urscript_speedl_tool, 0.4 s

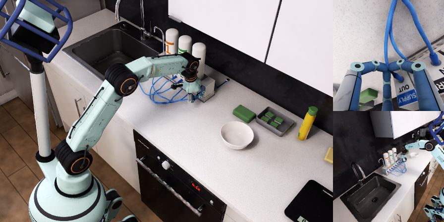R 139 1121 1212, 17 98 12, 38 -18 91, 4, tips 0 -10 133, 10 3 133, -9 1 133. Base. Camera 2080, 0 71 71, 100 0 0

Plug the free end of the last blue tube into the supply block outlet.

speedl(in_tool([-0.003, 0.002, 0.002, 0.12, 0.06, -0.07]), a=5)
rq_move(255)
set_thumb([0.000, 0.000, 0.000])
set_index([0.000, 0.000, 0.000])
set_middle([0.000, 0.000, 0.000])
set_base([0.000, 0.000, 0.000])
